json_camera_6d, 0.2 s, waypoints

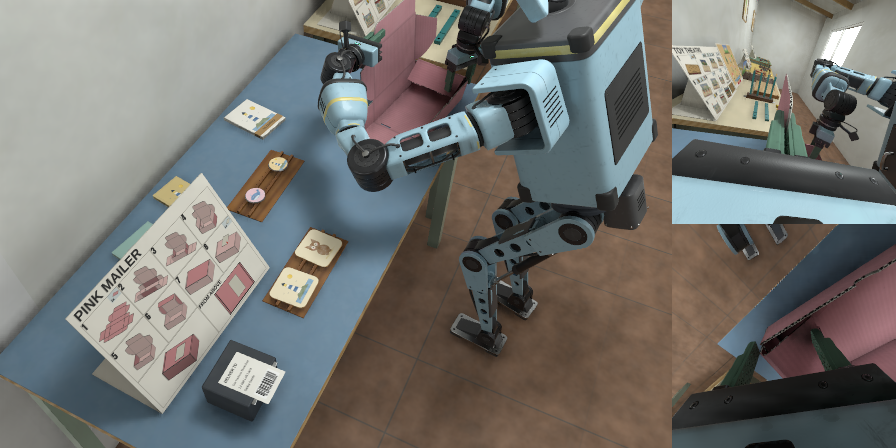R 371 -428 1881, -7 67 74, -81 40 -44, 73. L 119 -520 1685, 57 -63 53, 82 39 -42, 3. Base. Camera 2041, 0 -64 -77
{"right": {"position": [0.371, -0.428, 1.881], "rotation": [0.587, 0.624, -0.516, -0.807, 0.398, -0.437], "gripper": 0.073}, "left": {"position": [0.119, -0.520, 1.685], "rotation": [-0.058, -0.675, -0.735, 0.817, 0.391, -0.423], "gripper": 0.003}, "base": [0.000, 0.000, 0.000]}

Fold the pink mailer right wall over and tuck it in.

{"right": {"position": [0.363, -0.431, 1.884], "rotation": [0.772, 0.487, -0.407, -0.633, 0.543, -0.551], "gripper": 0.059}, "left": {"position": [0.119, -0.519, 1.685], "rotation": [-0.056, -0.674, -0.736, 0.813, 0.397, -0.425], "gripper": 0.005}, "base": [0.000, 0.000, 0.000]}
